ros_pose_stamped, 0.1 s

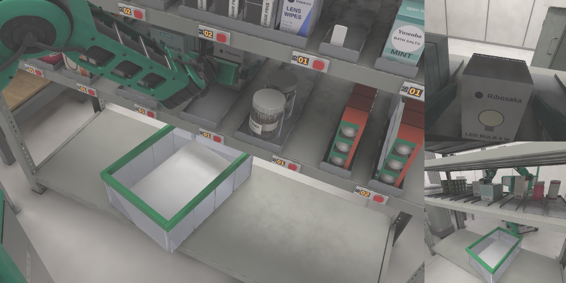R 525 -822 764, 68 -65 -34, -69 -72 0, 128. Camera -316 -474 1356, 66 -23 -71, -31 -95 2
pose: {position: {x: 0.5253, y: -0.8219, z: 0.7638}, orientation: {x: 0.760, y: -0.307, z: 0.531, w: 0.214}}
gripper: {position: 0.1280}

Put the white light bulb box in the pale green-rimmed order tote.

pose: {position: {x: 0.5275, y: -0.8226, z: 0.7623}, orientation: {x: 0.760, y: -0.308, z: 0.530, w: 0.215}}
